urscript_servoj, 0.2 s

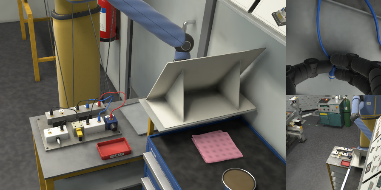R joints 87 8 -126 62 -58 17 -124, 891 -33 22, -7 1 -100, 5 -100 -1, 0, tips 0 -14 158, 15 4 157, -15 12 160. Torso joints 910. Base. Camera 1937 -1088 1116, -63 52 -57, 60 80 6
servoj([1.5198, 0.1337, -2.1931, 1.0869, -1.0056, 0.2913, -2.1591])
rq_move(255)
set_thumb([0.000, -0.014, 0.158])
set_index([0.015, 0.004, 0.157])
set_middle([-0.015, 0.012, 0.160])
set_torso([0.910])
set_base([0.000, 0.000, 0.0000])

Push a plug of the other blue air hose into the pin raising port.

servoj([1.5309, 0.1417, -2.1868, 1.1103, -1.0123, 0.2875, -2.1504])
set_thumb([0.000, -0.002, 0.151])
set_index([0.015, 0.001, 0.155])
set_middle([-0.015, 0.000, 0.154])
set_base([0.000, 0.000, -0.0003])
